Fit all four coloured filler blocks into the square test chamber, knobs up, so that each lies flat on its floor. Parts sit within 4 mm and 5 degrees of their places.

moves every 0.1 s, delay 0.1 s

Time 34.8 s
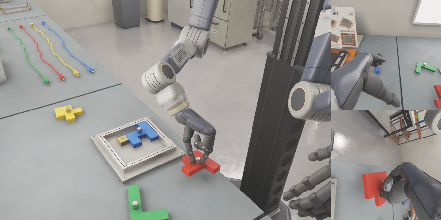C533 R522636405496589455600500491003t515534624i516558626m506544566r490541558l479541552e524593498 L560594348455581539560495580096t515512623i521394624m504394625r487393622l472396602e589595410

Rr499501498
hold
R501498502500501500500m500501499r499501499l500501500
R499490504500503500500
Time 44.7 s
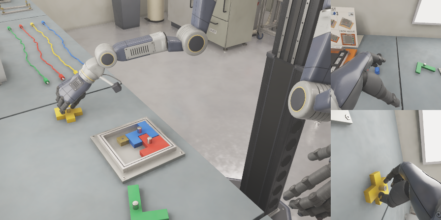C533 R416648479458586530442500418013t515527624i515567626m507543574r490540566l479539559e523596512 L560594348455581539560495580096t515512623i521394624m504394625r487393622l472396602e589595410

Rt500502501i500496500
Ri500493499
Rt500504500i500493499
Rt500506500i500494500
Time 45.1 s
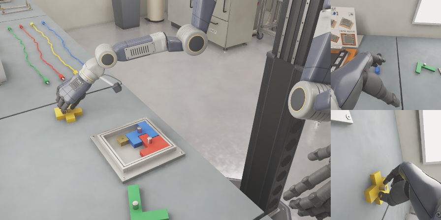C533 R416648479458586530442500418009t515529625i515562625m507543574r490540567l479539560e523596512 L560594348455581539560495580096t515512623i521394624m504394625r487393622l472396602e589595410

Rt500506499
Rt500505500i500495500
Rt500502499i500497499r500500499
Rt500506498i501493497m500500499r500500498l500500499
Rt501510497i502489496m500500497r500500497l501500497
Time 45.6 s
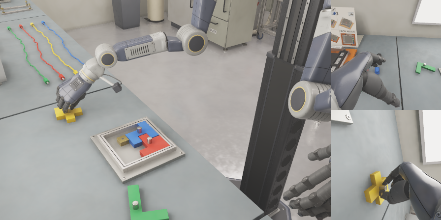C533 R416648479458586530442500418004t515532624i516558626m507543574r490540566l479539559e523596512 L560594348455581539560495580096t515512623i521394624m504394625r487393622l472396602e589595410

Rt501512496i502489496r500500497
R501498501m500500497r500500497l501501497
R501494501m500500497r500500497l501500497
R500489501t501511497m500500497r500500497l500500498
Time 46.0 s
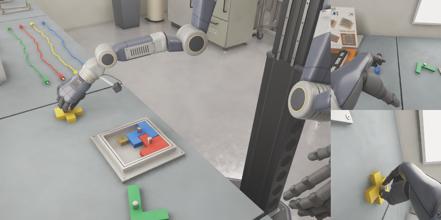C533 R416647479458586530442500418003t515533624i516558625m507543570r490540562l479539556e524596512 L560594348455581539560495580096t515512623i521394624m504394625r487393622l472396602e589595410

R500482500m500500497r500500497l500500498
R500477500
R501478501m500500497r500501497l500501498
R501483501
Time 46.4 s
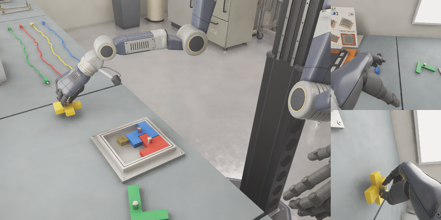C533 R416639479457586530442500418003t515533624i516558625m507543567r490540559l479540553e524596512 L560594348455581539560495580096t515512623i521394624m504394625r487393622l472396602e589595410

R501491501m500500497l500501498
hold
Rm500501498r500501499l500501499
hold
R501497500500499500500
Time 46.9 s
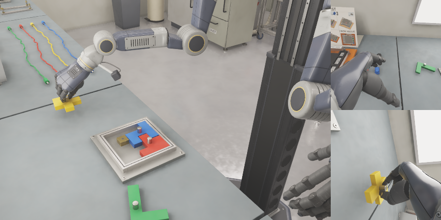C533 R416637479458586530442500418003t515533624i516558625m507544564r490541557l478541551e523596512 L560594348455581539560495580096t515512623i521394624m504394625r487393622l472396602e589595410

R504489498500497500500m500501499r499501499
R509482494500494500500
R516485490500489501500
R521491486500484501500
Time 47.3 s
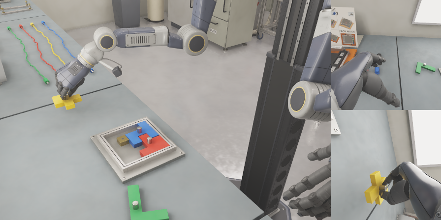C533 R418632477455585526448500414004t515533624i516558625m507545563r490542556l478541551e525597513 L560594348455581539560495580096t515512623i521394624m504394625r487393622l472396602e589595410

R523496484500482500500
R523498483500482500500
R523499483500482501500
R522499483500482501500
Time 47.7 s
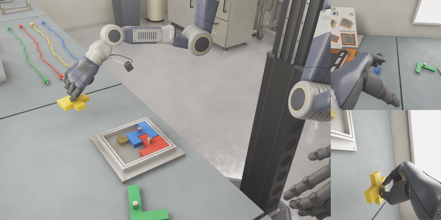C533 R428630469449585514473500404004t515533624i516558625m507545563r490542556l478541551e529598516 L560594348455581539560495580096t515512623i521394624m504394625r487393622l472396602e589595410

R523500483500482500500
R523500484499482500500
R523499484499482501500
R523499483499482501500
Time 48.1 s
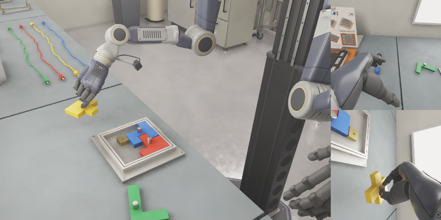C533 R438630460446584498501499400004t515533624i516558625m507545563r490542556l478541551e532599517 L560594348455581539560495580096t515512623i521394624m504394625r487393622l472396602e589595410

R522500483500482500500
R522499483500482500500
R522499483499482500500
R522500484499482500500
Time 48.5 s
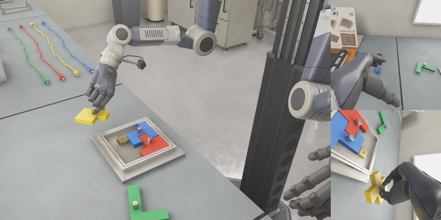C533 R448630451448584483529499404004t515533624i516558625m507545563r490542556l478541551e531599517 L560594348455581539560495580096t515512623i521394624m504394625r487393622l472396602e589595410

R522499484499482500500
R522499483499482500500
R522499483499482500500
R522499483500482500500
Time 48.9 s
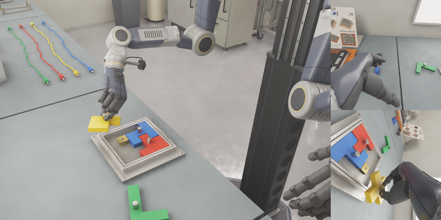C533 R458630443454583468554498416004t515533624i516558625m507545563r490542556l478541551e529598516 L560594348455581539560495580096t515512623i521394624m504394625r487393622l472396602e589595410

R522499483499482500500
R521499484499482500500
R521500484499482500500
R521502484499482500500
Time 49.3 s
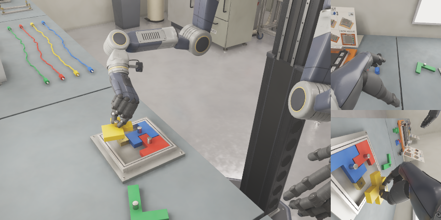C533 R468630435465583456576498434004t515533624i516558625m507545563r490542556l478541551e525597514 L560594348455581539560495580096t515512623i521394624m504394625r487393622l472396602e589595410

R519507485499484500500
R515512488499487500500
R510516493500492500500
R505516498500496500500
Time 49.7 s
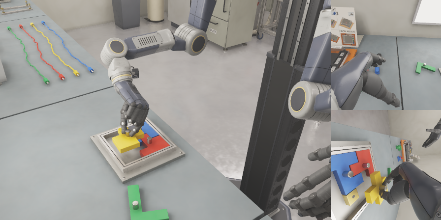C533 R476635428475582449588497453004t515533624i516558625m507545563r490542556l478541551e521595511 L560594348455581539560495580096t515512623i521394624m504394625r487393622l472396602e589595410

R502511501t502511497r500501500
R501504501
R500501501
hold
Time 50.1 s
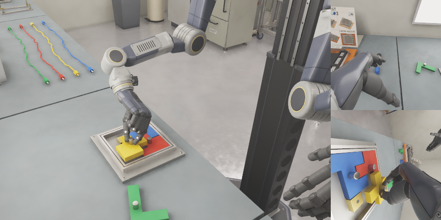C533 R476639427477582448589497455004t516533624i516558625m507545563r490543556l478541551e521595511 L560594348455581539560495580096t515512623i521394624m504394625r487393622l472396602e589595410

hold
hold
hold
R501500502499500501500
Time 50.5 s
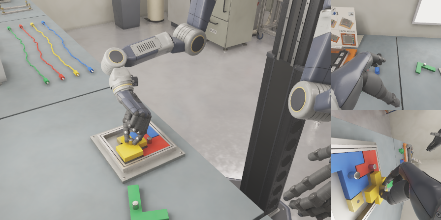C533 R476639427477582448589497455004t516533624i516558625m507545563r490543556l478541551e521595511 L560594348455581539560495580096t515512623i521394624m504394625r487393622l472396602e589595410

R501501502498499502500
R501501502
R501502501
R501503501
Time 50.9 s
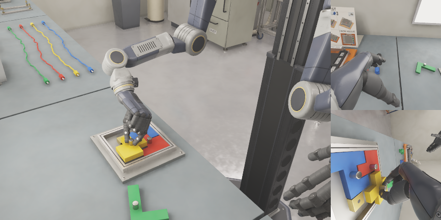C533 R476640427476581447590498456004t516533624i516558625m507545563r490543556l478541551e522596511 L560594348455581539560495580096t515512623i521394624m504394625r487393622l472396602e589595410

R501503501
R501503501
R501504501
R501505501
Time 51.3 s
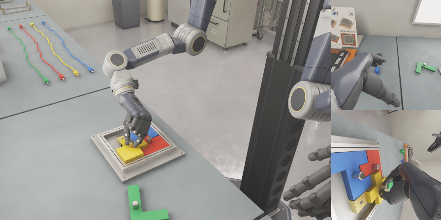C533 R477642427476581447590498456004t516533624i516558625m507545563r490543556l478541551e522596511 L560594348455581539560495580096t515512623i521394624m504394625r487393622l472396602e589595410

R501506501
R501505502
R500503502
R500501501
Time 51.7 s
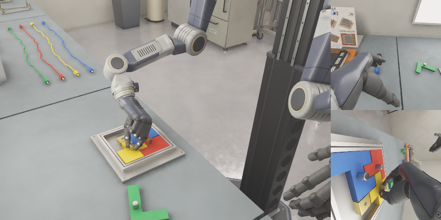C533 R477645427476581447590498456004t516533624i516558625m507545563r490543556l478541551e522596511 L560594348455581539560495580096t515512623i521394624m504394625r487393622l472396602e589595410

hold
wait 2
Li499500500m500507500r500502500
Li497500500m500533494r500520501l501508504
Li495500500m501555473r501552487l503537506
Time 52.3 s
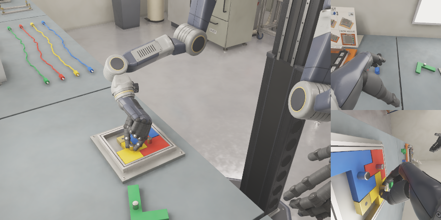C533 R477645427476581447590498456004t516533624i516558625m507545563r490543556l478541551e522596511 L560594348455581539560495580096t515512623i520394624m504406625r487399622l472397603e589595410

Li495500500m502551457r502562457l507561486
Lm502528461r502542447l506553460
Lr502514461l505526456
Lm500502492r501501487
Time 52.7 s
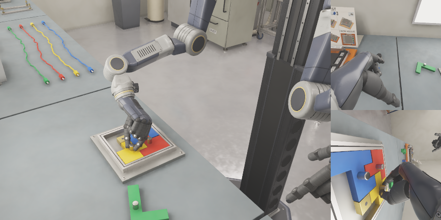C533 R477645427476581447590498456004t516533624i516558625m507545563r490543556l478541551e522596511 L560594348455581539560495580072t515512623i515395624m506456580r490460571l479462571e589595410

Lm500500495r500500498
Lm500500496r500500498
Rt501509498i501492498 L499500502499500500500t500496501i500510502r500499497l500500496
Rt500503499i500497499 L493503504498503498500t500488502i500517502
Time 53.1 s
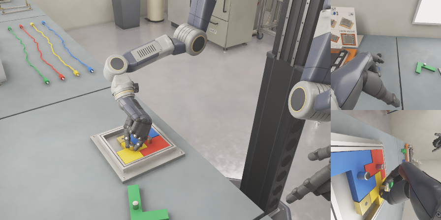C533 R477645427476581447590498456004t516533624i516558625m507545563r490543556l478541551e522596511 L560594348455581539560495580070t515511623i515397624m506457575r490460567l479461562e589595411

Rt500499500i500501500 L485506508496506495500t500488501i500516501
Rt500498500i500502500 L477510511493508493500t500487500i500511500
R500498502t500497500i500503500 L472512513491510492500t500490500i500511500
R500488503t500496500i499504500 L469513515491512492500t500489500i500512500
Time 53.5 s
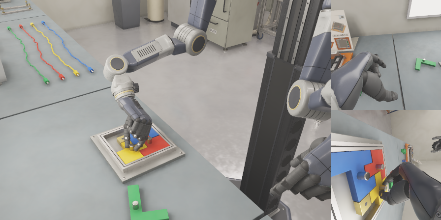C533 R477645427476581447590498456007t515530624i516560626m507545563r490543556l478541551e522596511 L551599352468588535569496572044t515496624i515416626m506457575r490459566l479461560e589596415

R499476506500501500500i499506500m500499505r500499502l500500503 L468514516490512492500t500488500i500511500
R496468516500503500500m500499504r500498506l500499503 L468515515489512492500t500490500i500505500
R493466527500504500500t500498500i500504500m499499507r500499505l501498506 L469514515489512492500t500490500i500505500
R490472537500506500500t500495500i500506500m499500504 L469514516489511493500t500502500i500502500
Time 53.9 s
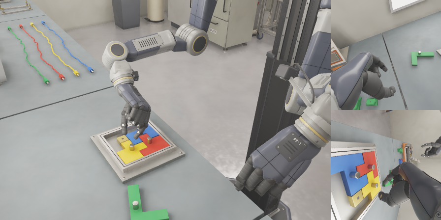C533 R475632434473581448588498452013t515527624i515566626m507544567r490541561l478540555e524597514 L537606358486596525581496559026t515483625i515426626m506457575r490459566l479461560e589597419

R487480544500507500500m499501504r500500502l500500503 L468515516488511494500t500493499i501513498m500500498r500500498l500500499
R487485547500508499500t500497500m500500502r500500502l500500502 L468515516488512494500t500497500i500502500m500499500r500501500l500499500
R487487547500508499500m500500502r500500502 L469515516488512495500t500495500
R486488547501507500500m500500502r500500502 L470515515488512496500t500498500m500500501r500500501
